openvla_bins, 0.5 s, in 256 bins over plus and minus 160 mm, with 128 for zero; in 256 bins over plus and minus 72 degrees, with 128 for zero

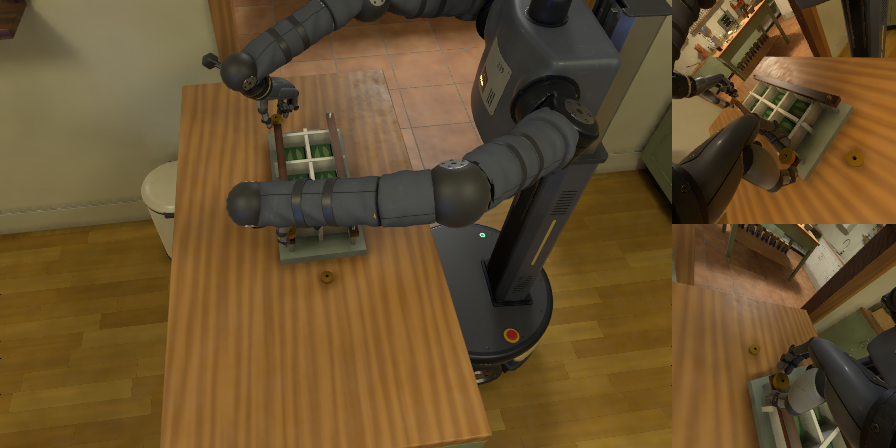R -138 -247 1256, 0 61 79, 57 -65 50, 33, tips 15 23 125, 24 71 126, 6 71 125, -10 41 66, -21 39 60. L -89 14 1052, 0 61 79, -28 76 -59, 33, tips 15 -23 124, 23 -71 125, 6 -71 126, -10 -40 66, -21 -39 60. Base. Camera 930, 0 -61 -79

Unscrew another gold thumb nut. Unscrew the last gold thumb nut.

128 128 128 128 127 127 60 128 133 128 128 123 128 128 124 128 128 128 128 128 128 128 127 128 128 128 128 127 64 128 124 128 128 131 128 128 133 127 128 128 128 128 128 128 128 128 128
